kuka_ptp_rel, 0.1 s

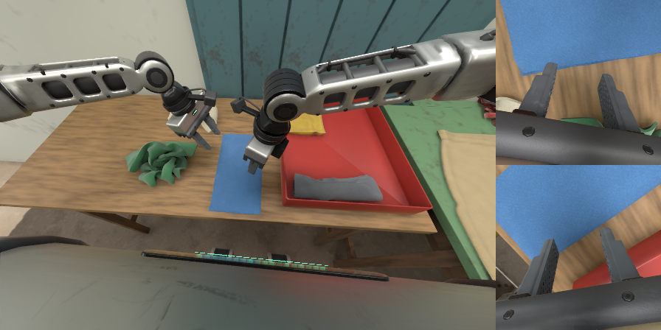R joints 93 21 -104 114 83 -68 27, 349 4 904, 5 16 -99, 93 -38 -1, 46. L joints 80 52 -91 109 91 -65 -57, 423 142 898, 4 -35 -94, -92 34 -17, 45. Torso joints 411. Base. Head 5 58. Camera 109 6 1269, 53 5 -85, 9 -100 0

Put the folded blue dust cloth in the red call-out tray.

R: PTP_REL {A1 -0.47, A2 2.03, A3 0.27, A4 -0.33, A5 0.43, A6 1.44, A7 -6.15}
R: GRIP(48.0)
L: PTP_REL {A1 -0.05, A2 0.14, A3 0.05, A4 0.81, A5 -0.02, A6 -0.36, A7 3.94}
L: GRIP(47.0)
